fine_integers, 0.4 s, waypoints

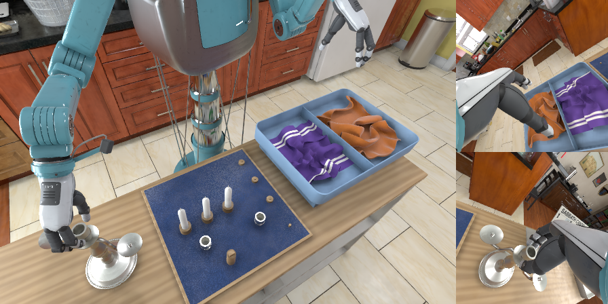R 336 -618 208, -2 0 -100, 71 -70 -1, 38, tips 15 20 124, 24 73 126, 6 73 126. L 448 127 372, 0 0 -100, -100 0 0, 96, tips 15 12 123, 21 -106 124, 4 -106 125. Base. Camera 702 -559 713, -46 46 -75, 69 72 2
33552,-61833,20778,-28924,-12156,243,3752,1496,2037,12435,2404,7277,12551,589,7301,12561,44801,12658,37187,22204,-22211,12,9600,1515,1197,12310,2122,-10566,12424,410,-10619,12530,0,0,0

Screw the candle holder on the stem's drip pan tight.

33523,-62116,20897,-20964,-23370,42,2434,1497,2638,12435,2404,6678,12551,689,6201,12561,44837,12672,37212,22215,-22214,0,9600,1515,1197,12310,2122,-10566,12424,410,-10619,12530,-26,-19,-1
